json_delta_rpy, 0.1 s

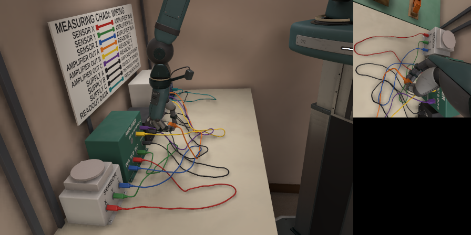R 483 -205 176, -49 -24 -84, 81 24 -54, 8, tips 15 37 123, 24 59 125, 10 60 124. Base. Camera 751 503 567, -34 -83 -44, -91 41 -9

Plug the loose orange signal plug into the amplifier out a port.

{"arm": {"position": {"x": 6.6, "y": -4.3, "z": -2.2}, "rotation": {"roll": -0.6, "pitch": -0.1, "yaw": 6.6}, "grip": 0.00}}
